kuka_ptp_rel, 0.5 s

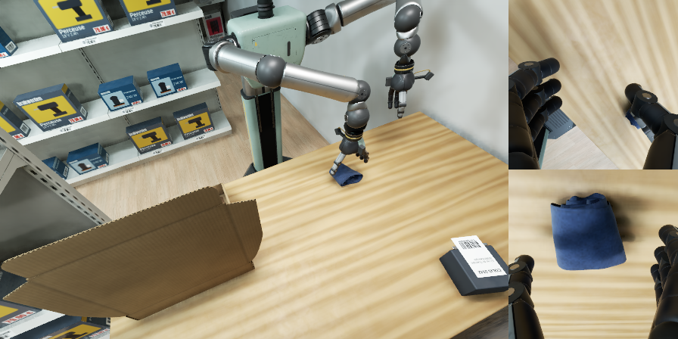R joints 98 -13 -115 56 -68 20 66, 588 106 82, 4 4 -100, -11 99 4, 126, tips 0 -75 145, 23 73 147, 0 73 147, -23 73 147. L joints 136 60 -132 116 -73 6 -75, 519 362 216, 24 4 -97, 78 -60 17, 68, tips 0 44 145, 23 -42 147, 0 -42 147, -23 -42 147. Torso joints 735. Base. Camera 1072 -397 805, -65 15 -74, 35 93 -12

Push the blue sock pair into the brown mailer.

R: PTP_REL {A1 -4.41, A2 -1.87, A3 -2.89, A4 -3.80, A5 2.28, A6 -0.96, A7 -2.64}
R: GRIP(123.9)
R: SET_thumb({thumb_x 0.0, thumb_y 5.6, thumb_z 2.0})
R: SET_index({index_x 0.0, index_y -3.2, index_z 0.3})
R: SET_middle({middle_x 0.0, middle_y -2.5, middle_z 0.2})
R: SET_ring({ring_x 0.0, ring_y -2.0, ring_z 0.4})
L: GRIP(69.0)
